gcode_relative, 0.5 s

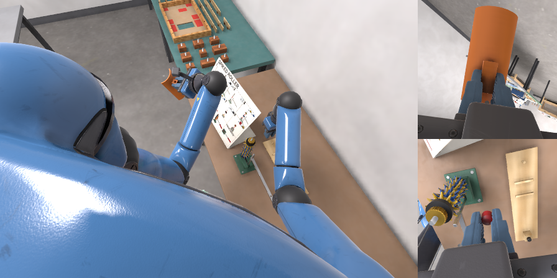R 555 2 1032, 1 0 -100, 76 -65 0, 15. L 470 408 1200, 14 82 -56, -95 -6 -31, 17. Base. Camera 85 32 1746, 39 23 -89, 51 -86 0

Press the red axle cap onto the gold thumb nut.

T1 G91 G1 X-47.4 Y48.6 Z9.5 A0.0 B0.0 C0.0 S8.1
T2 G91 G1 X0.0 Y0.0 Z0.0 A0.0 B0.0 C0.0 S9.7
